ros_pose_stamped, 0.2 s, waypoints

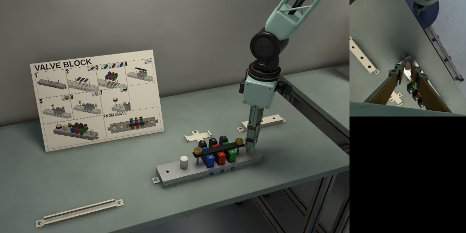R 371 -431 84, 0 -1 -100, 68 73 0, 24. Camera 928 338 823, -28 -76 -58, -94 34 1
pose: {position: {x: 0.3710, y: -0.4314, z: 0.0842}, orientation: {x: 0.366, y: 0.931, z: -0.002, w: 0.003}}
gripper: {position: 0.0242}

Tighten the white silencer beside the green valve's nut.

pose: {position: {x: 0.3708, y: -0.4312, z: 0.0842}, orientation: {x: 0.488, y: 0.873, z: -0.002, w: 0.003}}
gripper: {position: 0.0000}
